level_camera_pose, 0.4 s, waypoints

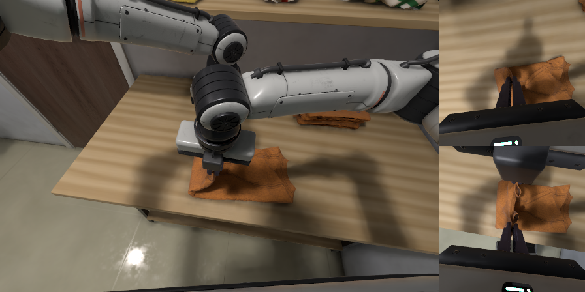R -14 392 239, -6 97 22, 99 9 -14, 6. L 0 392 369, -3 99 14, 99 5 -15, 6. Base. Head -3 52. Camera 1296, 0 78 62, 100 0 0
R497598310494597522599509486006 L500598342497599514599505485006 B500500500 E500500

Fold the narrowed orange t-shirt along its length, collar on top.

R490598309492597521599509493008 L491598342496599514600505493007 B500500458
